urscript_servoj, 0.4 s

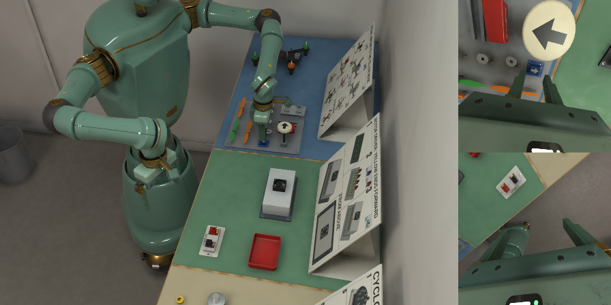R joints 121 57 -105 75 -120 119 156, 539 -435 1067, 0 0 -100, 0 -100 0, 110. L joints 103 19 -108 86 121 -88 116, 524 76 903, 0 0 -100, 42 -91 0, 36. Torso joints 295. Base. Camera 1234 -983 2006, -46 56 -68, 80 60 -4
servoj([2.1093, 1.0029, -1.8316, 1.3114, -2.0947, 2.0761, 2.7306]) # right
rq_move(0) # right
servoj([1.8032, 0.3300, -1.8773, 1.4927, 2.1169, -1.5417, 2.0237]) # left
rq_move(172) # left
set_torso([0.295])
set_base([0.000, 0.000, 0.0000])

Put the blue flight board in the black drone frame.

servoj([1.7434, 0.3181, -1.8913, 1.4636, 2.0544, -1.4949, 2.0151]) # left
rq_move(181) # left
